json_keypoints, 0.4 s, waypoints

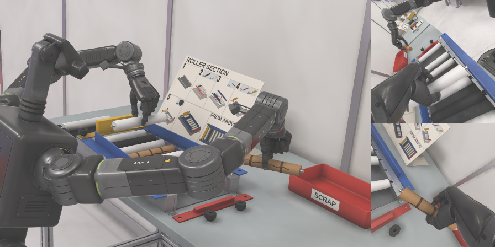R 646 -334 950, 0 0 -100, 86 50 0, 16, tips 15 25 124, 15 66 125, 7 45 62, -10 42 56, -22 42 51. L 505 100 963, 0 1 -100, 1 100 1, 16, tips 15 -24 124, 16 -65 125, 6 -45 63, -10 -42 56, -22 -42 51. Base. Camera -509 -1389 1598, 59 73 -33, 79 -61 6
{"right": {"points": [645.6, -334.2, 1070.4, 630.3, -342.7, 950.4, 661.1, -324.7, 950.5], "thumb": [15.1, 25.1, 124.2], "index": [14.8, 66.4, 125.2], "middle": [6.6, 45.2, 62.3], "ring": [-9.8, 42.2, 56.0], "little": [-22.0, 42.0, 50.8]}, "left": {"points": [505.1, 98.5, 1083.4, 505.5, 117.9, 963.6, 505.3, 81.8, 963.2], "thumb": [15.4, -24.0, 123.8], "index": [15.9, -65.2, 125.3], "middle": [6.3, -44.9, 62.9], "ring": [-10.0, -42.4, 55.8], "little": [-21.8, -41.9, 50.6]}, "base": [0.0, 0.0, 0.000]}

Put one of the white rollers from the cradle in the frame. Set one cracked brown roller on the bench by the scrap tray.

{"right": {"points": [707.7, -426.5, 1062.9, 696.9, -427.8, 942.9, 717.6, -426.3, 942.8], "thumb": [16.1, 39.4, 121.2], "index": [16.9, 52.8, 121.3], "middle": [6.7, 44.8, 62.6], "ring": [-9.9, 42.0, 56.3], "little": [-21.7, 42.0, 50.7]}, "left": {"points": [505.7, -51.1, 1084.1, 505.9, -40.2, 964.1, 506.0, -61.2, 964.0], "thumb": [16.3, -36.3, 121.0], "index": [17.3, -51.9, 121.4], "middle": [6.3, -44.9, 62.8], "ring": [-10.5, -42.0, 56.3], "little": [-21.2, -41.5, 50.9]}, "base": [-0.1, 0.0, 0.000]}
